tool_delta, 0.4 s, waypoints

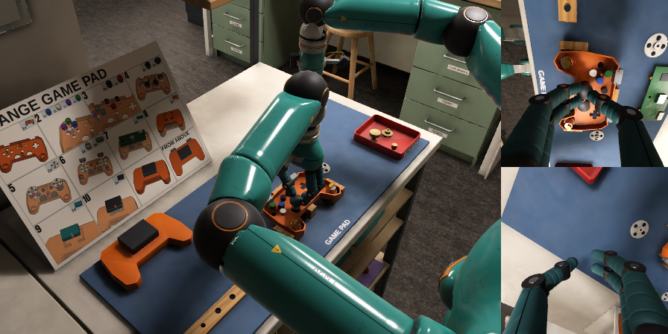R 134 618 933, 0 100 0, -2 0 -100, 19, tips 0 -19 146, 12 18 147, -12 17 147. L 91 645 656, 0 100 0, -76 0 65, 7, tips 0 13 145, 12 -11 147, -12 -11 147. Base. Camera 720, 0 66 75, 100 0 0

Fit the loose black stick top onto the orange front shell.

R500500500500500500501t500500500i500500500m500500500 L499500502500500500493t500497499i500502500m500504498 B500500500
